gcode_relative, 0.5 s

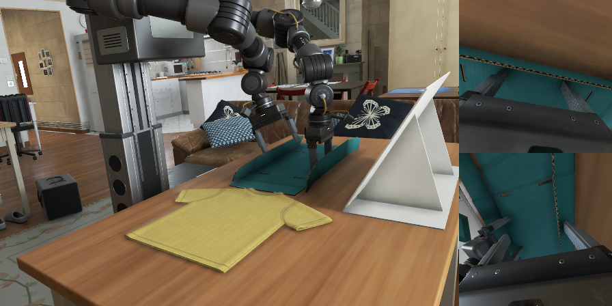R 447 61 75, 38 -3 -92, -92 9 -38, 110. L 567 94 15, 2 0 -100, -9 -100 0, 110. Base. Camera 862 -961 338, -49 84 -24, 87 49 -8

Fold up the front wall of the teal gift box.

T1 G91 G1 X14.2 Y-1.6 Z-16.2
T2 G91 G1 X0.0 Y0.0 Z0.0 A0.0 B0.0 C0.0 S110.0
